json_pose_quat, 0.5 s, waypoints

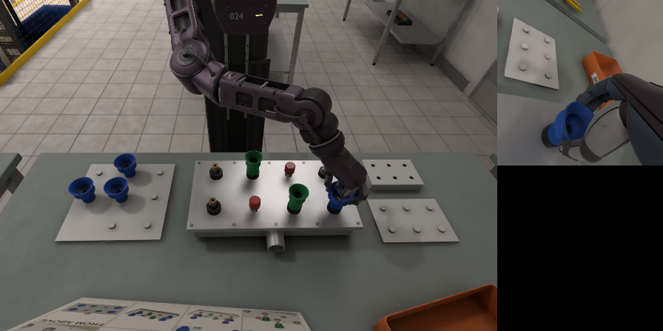R 610 113 117, 9 0 -100, 69 72 6, 35, tips 13 14 104, 21 61 105, 5 62 106, -8 36 47, -18 35 43. Base. Camera 914 -160 583, -65 15 -74, 19 98 3
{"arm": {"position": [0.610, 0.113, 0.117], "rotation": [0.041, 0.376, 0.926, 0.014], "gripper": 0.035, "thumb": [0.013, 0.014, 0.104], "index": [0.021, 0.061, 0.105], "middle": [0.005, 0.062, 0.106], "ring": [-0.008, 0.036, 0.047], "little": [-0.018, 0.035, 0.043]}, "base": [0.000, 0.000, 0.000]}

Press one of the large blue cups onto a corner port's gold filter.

{"arm": {"position": [0.609, 0.112, 0.102], "rotation": [0.039, 0.376, 0.926, 0.013], "gripper": 0.020, "thumb": [0.015, 0.043, 0.096], "index": [0.018, 0.046, 0.102], "middle": [0.005, 0.047, 0.100], "ring": [-0.009, 0.036, 0.048]}}
